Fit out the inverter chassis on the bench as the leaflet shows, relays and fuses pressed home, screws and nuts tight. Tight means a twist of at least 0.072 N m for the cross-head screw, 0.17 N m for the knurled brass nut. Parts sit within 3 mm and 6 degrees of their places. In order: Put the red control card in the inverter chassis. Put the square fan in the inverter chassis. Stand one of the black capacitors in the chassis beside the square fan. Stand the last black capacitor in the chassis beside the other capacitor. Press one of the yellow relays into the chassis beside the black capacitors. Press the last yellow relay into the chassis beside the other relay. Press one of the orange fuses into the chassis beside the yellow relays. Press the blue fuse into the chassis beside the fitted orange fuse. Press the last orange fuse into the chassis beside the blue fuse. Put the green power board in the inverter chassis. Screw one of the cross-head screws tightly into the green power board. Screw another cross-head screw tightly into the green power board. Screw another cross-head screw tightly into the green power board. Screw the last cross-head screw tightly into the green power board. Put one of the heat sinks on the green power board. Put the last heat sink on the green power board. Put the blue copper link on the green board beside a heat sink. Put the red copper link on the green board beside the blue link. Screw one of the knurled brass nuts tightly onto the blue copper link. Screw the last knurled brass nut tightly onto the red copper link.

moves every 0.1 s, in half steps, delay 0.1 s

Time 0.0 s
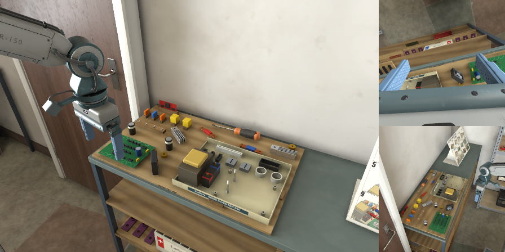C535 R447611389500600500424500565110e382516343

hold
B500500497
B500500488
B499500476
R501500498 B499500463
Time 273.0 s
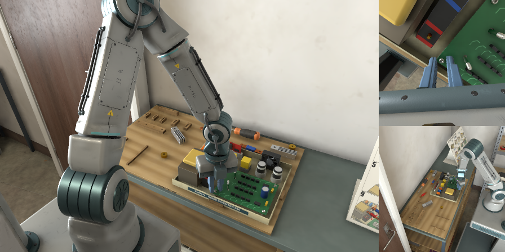C535 R519666404501600500594499533016e472533406

R500500500499380502500
R500500500500380500500
R500500500502382501500
R500500500502382501500
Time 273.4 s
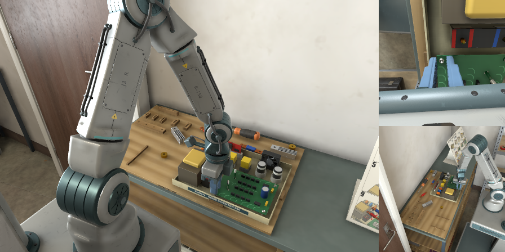C535 R518666404500600500533500594016e478530399

R500500500500380500500
R498500499500380500500
R500498500500382500500
R500498500500382500500
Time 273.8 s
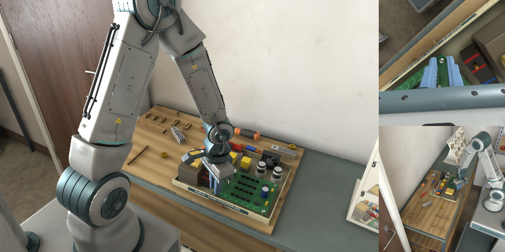C535 R518666403500600501447499585016e483528391

R500500500500382500500
R500500500500382500500
R500500500500382500500e517498480
R500500500500380500500
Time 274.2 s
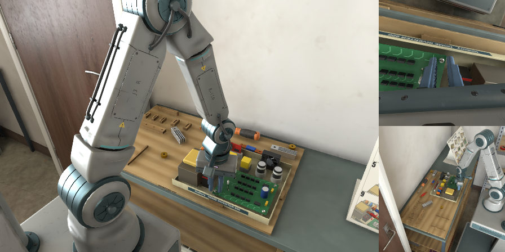C535 R518666403500600500401500513016e488527385

R498502499500380500500
R501502498500382500500
R500500500500382500500
R500500500500382500500
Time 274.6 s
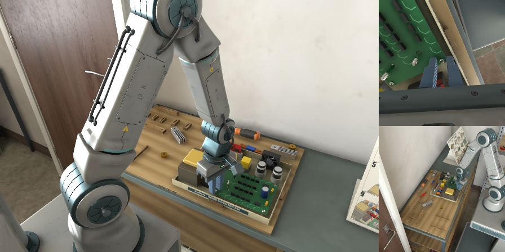C535 R519667402500600500428499430016e492527380

R500500500500382500500
R500500500500382500500
R500502500502380501500
R498504499502380501500
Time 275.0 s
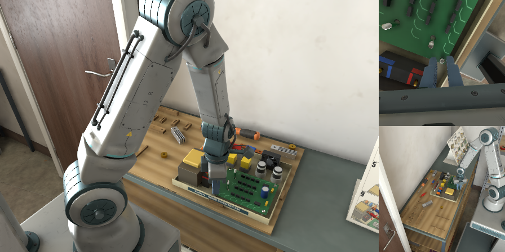C535 R519666403500600499509499400016e497527374

R499508497500382500500e522510479
R500506500500408500500
R499504502500456500500
R500500500500490500500
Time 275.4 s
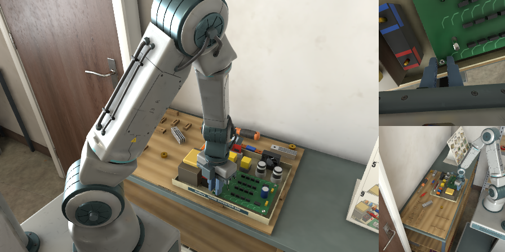C535 R519668403500600500574500433016e502530368

hold
hold
R502500501500500500484
hold
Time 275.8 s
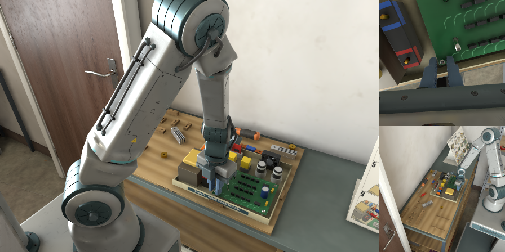C535 R519668403500600500575500434016e502530368

R500500500
hold
R500500500500528500500
R500502500500574500500
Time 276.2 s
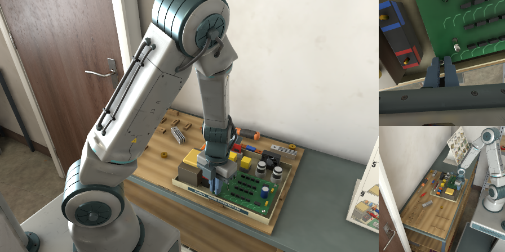C535 R519668403500600500574500432007e502530368

R500502500500608500500
R500502500500618500500
R500502500500620500500
R500502500500620500500
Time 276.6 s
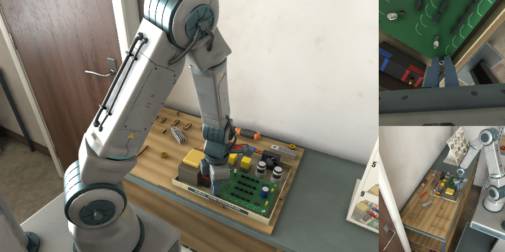C535 R519668403500600500494500400007e497528374

R500502500500620500500
R500502500500620500500
R500502500500620500500
R500502500499620502500
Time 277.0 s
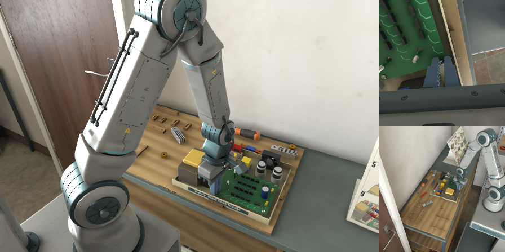C535 R519668402500600500425500434007e494528379

R500502500499620502500e477502538
R500502500500620500500
R500502500498618499500
R500502500499618502500
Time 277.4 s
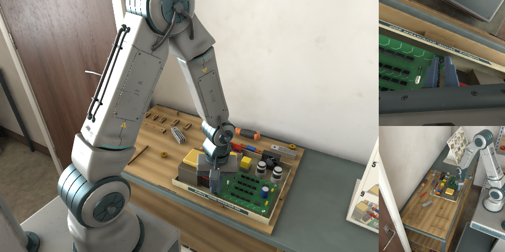C535 R518668403500600501402500518007e489528385

R500502500499618502500
R500502500500620500500
R500502500500620500500
R500502500500618500500
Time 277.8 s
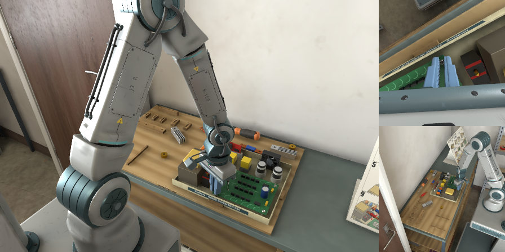C535 R518668403500600501462499593007e484529393

R500502500500618500500
R500502500500618500500
R500502500500620500500
R500502500499620502500
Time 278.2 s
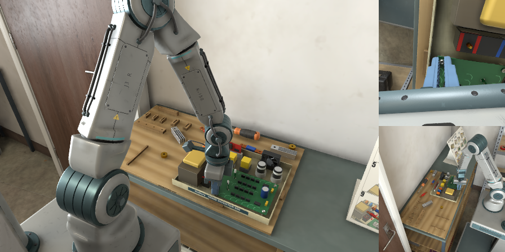C535 R518668403500600501538499593007e480530398

R500502500499618502500
R499502502498618499500e466522545
R499502502498620499500
R500502500500620500500
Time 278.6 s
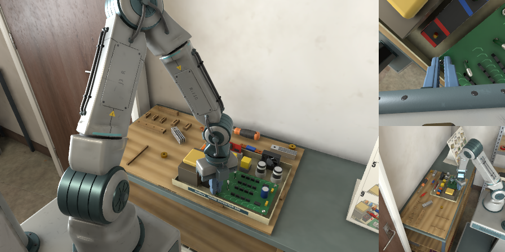C535 R519668404500600500596500528007e473534407

R500502500500618500500
R500502500500618500500
R500502500498618499500e470532542
R500502500498620499500
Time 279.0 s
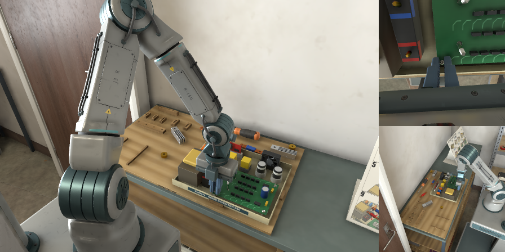C535 R519668403500600500582500443007e467538415

R502500501500594500500
R502500501500546500500
hold
hold
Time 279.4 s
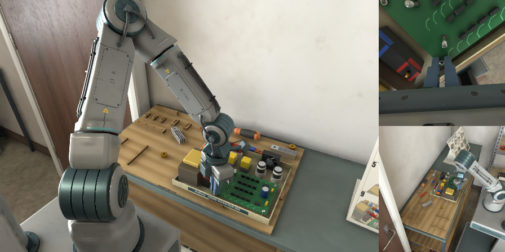C535 R519668403500600500541500409007e463543421

R502500501500498500515
R502500501500498500509
R500500500500490500500
R498496499500448500500
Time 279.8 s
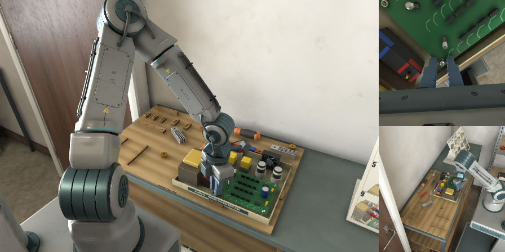C535 R519668403500600500542500409016e463543421

R498490499500406500500
R499492497500384500500e517470464
R500496500500380500500
R499500502500380500500
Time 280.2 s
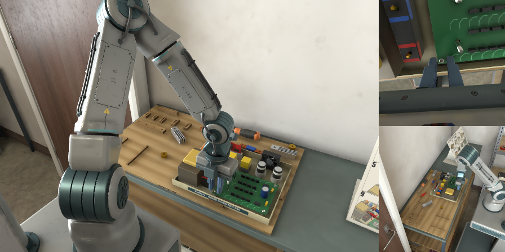C535 R519667403500600500590500457016e466538415

R500498500502380501500
R501498498500380500500
R500500500500382500500
R500500500500382500500
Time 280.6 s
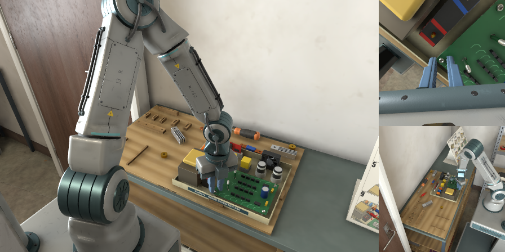C535 R519666404501600500590500543016e472533406

R500500500500380500500
R500500500500380500500
R500500500499382502500
R500500500499382502500
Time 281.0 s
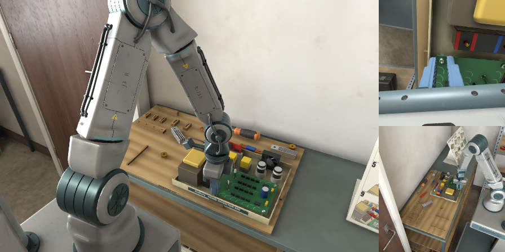C535 R518667404500600500523500597016e478530398

R498500499502382501500
R498500499502380501500e522492471
R501498498500380500500
R500500500500382500500
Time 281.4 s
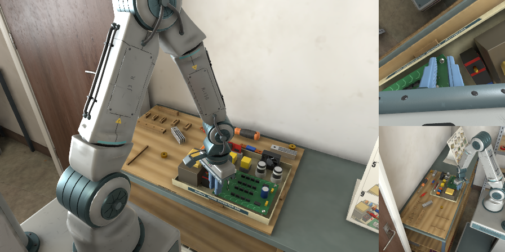C535 R518666403499600500430499571016e484527390

R500500500500382500500
R500500500500382500500
R500500500500380500500
R500500500500380500500
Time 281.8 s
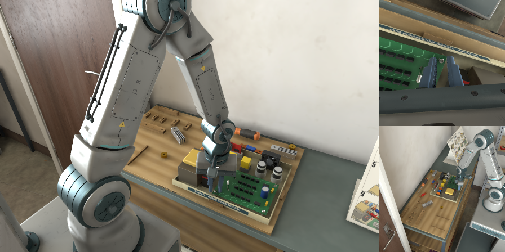C535 R518667403499600500400499501016e488527385

R500500500500382500500
R500500500500382500500
R500500500502382501500
R500500500502382501500
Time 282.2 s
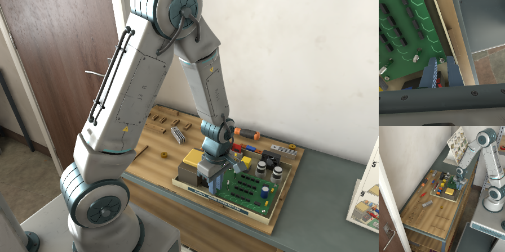C535 R519667403500600499437499423016e492527379

R502500501500382500500
R500502500500382500500e518504478
R500504500500382500500
R500508500500380500500
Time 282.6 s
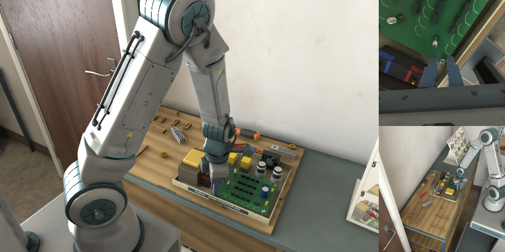C535 R519667403500600499520499402016e497528373

R500508500500388500500
R500506500502432501500
R500502500502476501500
hold
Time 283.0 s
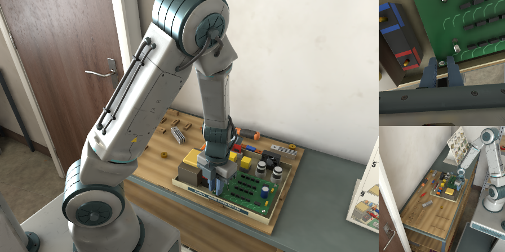C535 R519668403500600500575500434016e502530369

R499500502
R500500500500502500484
R500500500
hold
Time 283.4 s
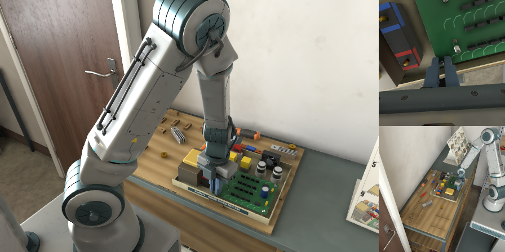C535 R519668403500600500575500434008e502530369

hold
R499500502500508500500
R497500501500550500500
R497502501500594500500
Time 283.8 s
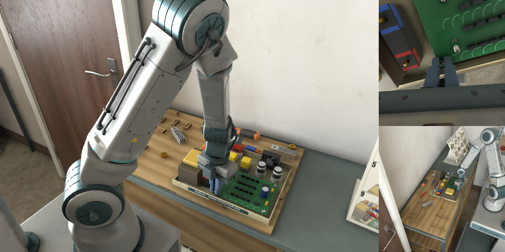C535 R519668403500600500570500429007e502530369

R497502501500614500500
R497502501500620500500
R497502501500620500500
R497502501500620500500
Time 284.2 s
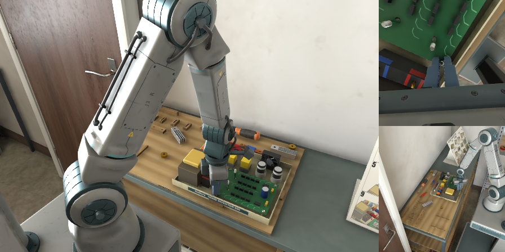C535 R519668403500600500493500400007e498528375

R497502501499620502500
R499502502500620500500e477500533
R498502503500620500500
R498502503500622500500
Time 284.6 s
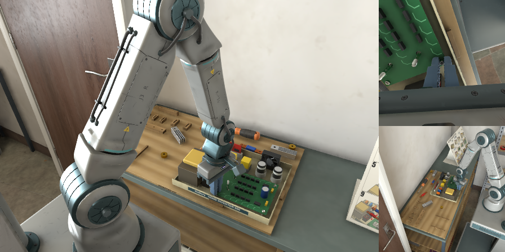C535 R519668402500600499412500452007e492528383

R498502503502620501500
R501502503502620501500
R499502502500620500500
R501502503500620500500
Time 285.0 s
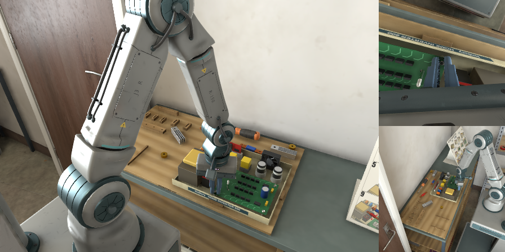C535 R518668402499600500404499528007e489528386

R501502503500620500500e476506535
R501502503500620500500
R502502501500620500500
R502500501500622500500
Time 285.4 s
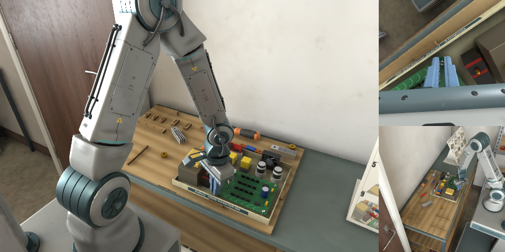C535 R518668403499600500461500592007e484529393

R502500501500622500500
R500500500500620500500
R500500500498618499500e468514541
R500500500498618499500
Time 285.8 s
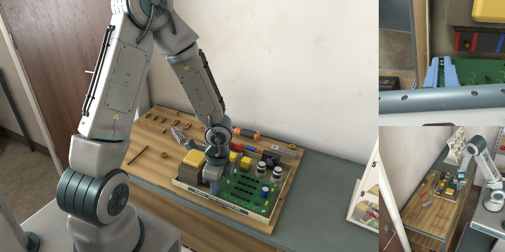C535 R518668404499600501557500582007e477532402

R500500500498620499500
R500500500500620500500
R500500500500620500500
R500500500500618500500e467526543
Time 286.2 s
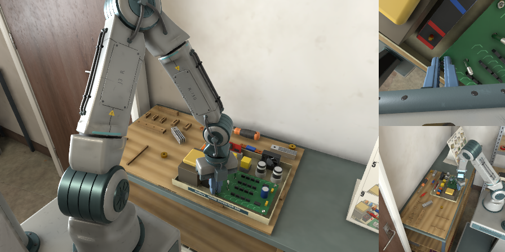C535 R519668404500600500598500517007e472535408

R501500498498618499500
R499500497498620499500
R501500498500620500500
R501500498500610500500
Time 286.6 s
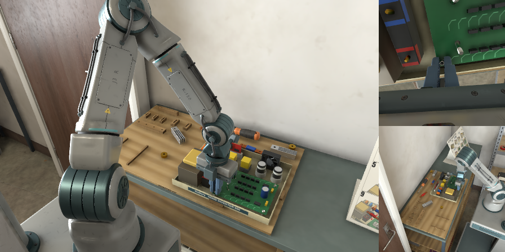C535 R519668403500600500575500434007e466540417

R500500500499570502500
hold
hold
hold
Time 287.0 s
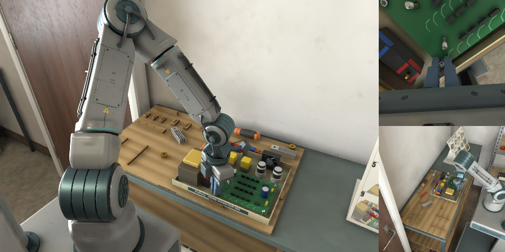C535 R519668403500600500542500409007e463544422

R500500500500500500514
R500500500500500500509
hold
hold
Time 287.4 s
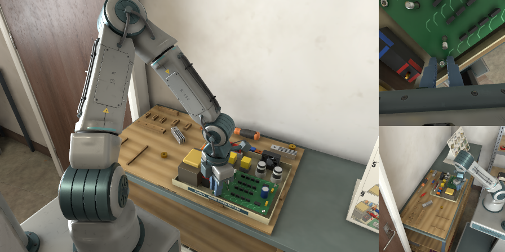C535 R519668403500600500542500409016e463544421

R499496497500474500500
R499490497500426500500e507476476
R498488499500392500500e514468466
R500494500500382500500e521468461
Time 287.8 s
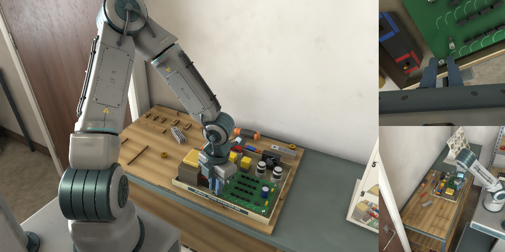C535 R519667403500600500571500430016e464542419

R500500500500380500500
R500500500502380501500
R500498500502380501500
R502498501500380500500
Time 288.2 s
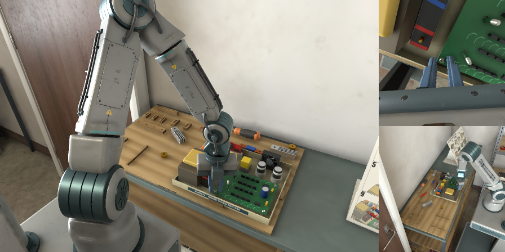C535 R519667403500600500599500511016e469535410

R502500501500382500500
R500500500500382500500e524486468
R500500500500382500500
R497500501500380500500
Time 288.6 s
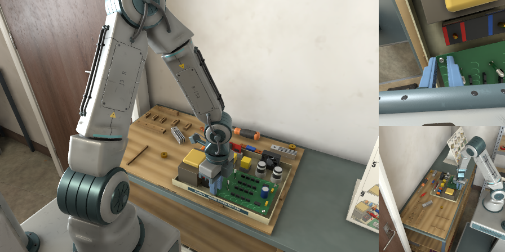C535 R518667404500600500544500590016e476530400

R498500499502380501500
R501500498502382501500
R501500498500382500500
R500498500500380500500
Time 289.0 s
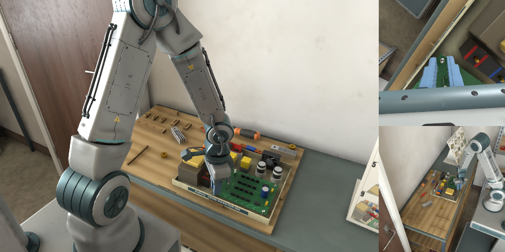C535 R518667403500600501458499591016e482528392

R499498502500380500500
R500500500500382500500
R500500500500382500500
R500500500500382500500
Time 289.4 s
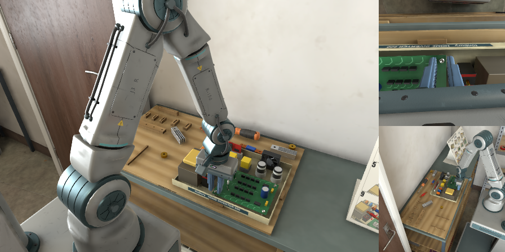C535 R518667403499600500406499534016e486527387

R500500500500382500500
R500500500500382500500e517500480
R500500500500380500500
R499500502500380500500
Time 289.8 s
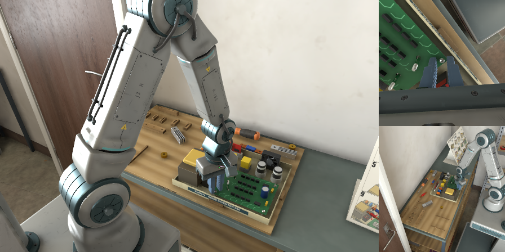C535 R519667402499600500414499448016e490527382

R500500500500382500500
R500500500500382500500
R498500499502382501500
R498502499502382501500
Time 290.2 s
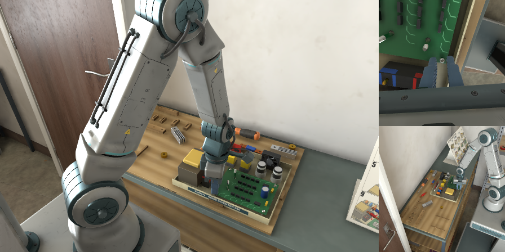C535 R519667403500600499487499401016e495527376

R500506500500382500500
R500510500500380500500
R500510500500408500500
R500506500500456500500
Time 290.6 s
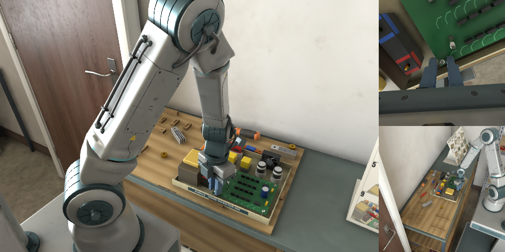C535 R519668403500600499568499426016e501529370

hold
hold
hold
R501498498502500501484
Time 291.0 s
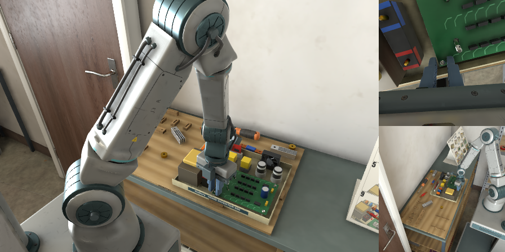C535 R519668403500600499575499434016e502530369

hold
hold
hold
R500500500500528500500
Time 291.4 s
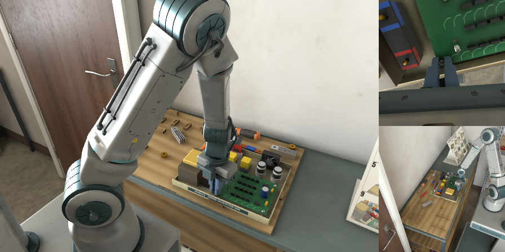C535 R519668403500600500575500434008e503530369

R500500500500574500500
R500500500498608499500
R500500500498618499500
R500500500500618500500
